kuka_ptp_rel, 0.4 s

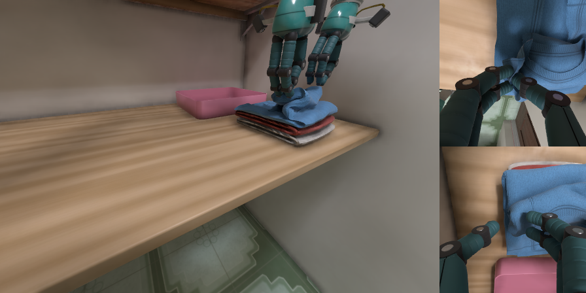R joints 111 57 -75 60 101 -93 -103, 634 -247 924, -5 10 -99, -65 75 10, 33, tips 0 -26 145, 12 25 147, -12 24 147. L joints 143 20 -114 71 -51 59 19, 527 -125 912, 10 -11 -99, 67 -73 15, 0, tips 0 7 147, 12 -7 148, -12 -6 147. Torso joints 398. Base. Head 2 28. Camera 189 3 952, 88 3 -47, 3 -100 0

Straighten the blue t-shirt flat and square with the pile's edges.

R: PTP_REL {A1 1.15, A2 0.11, A3 0.37, A4 -0.07, A5 -0.33, A6 -1.27, A7 0.30}
R: GRIP(33.3)
L: PTP_REL {A1 0.90, A2 1.75, A3 -0.86, A4 4.30, A5 -2.13, A6 -5.03, A7 2.53}
